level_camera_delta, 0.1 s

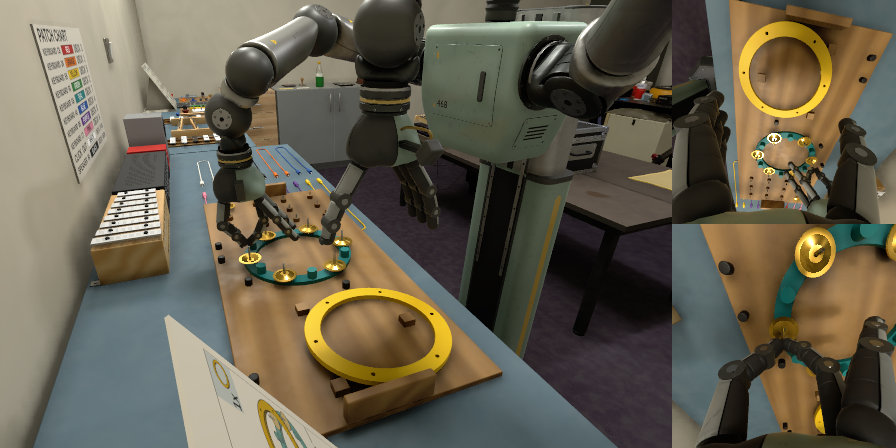R -172 351 668, 3 100 1, 96 -3 27, 0, tips 0 -9 145, 23 91 139, 0 4 147, -23 89 140. L 57 226 477, 0 100 0, -90 0 -43, 126, tips 0 76 145, 23 -74 147, 0 -74 147, -23 -74 147. Base. Camera 1239, 0 43 90, 100 0 0

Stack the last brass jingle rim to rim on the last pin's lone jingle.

R500497501t500497500i500503498m500501499r500504497 L500500500 B500500500
